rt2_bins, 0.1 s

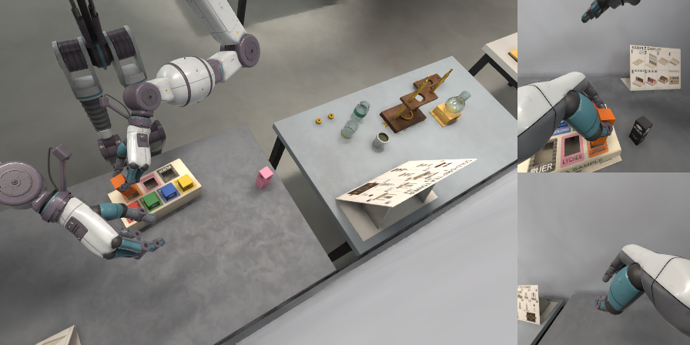R 734 -83 357, 17 76 -62, 98 -7 19, 24, tips 22 27 153, 22 88 155, 8 55 93. L 477 -105 144, 17 -61 -77, -99 -7 -16, 19, tips 21 -30 153, 23 -82 155, 8 -56 79. Base. Camera 978 -81 1049, -34 35 -88, 49 86 15

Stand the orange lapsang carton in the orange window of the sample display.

0 128 128 128 128 128 128 205 128 128 128 128 128 128 128 128 128 129 129 125 130 127 128 249 128 128 128 128 128 128 128 128 128 128 128 128
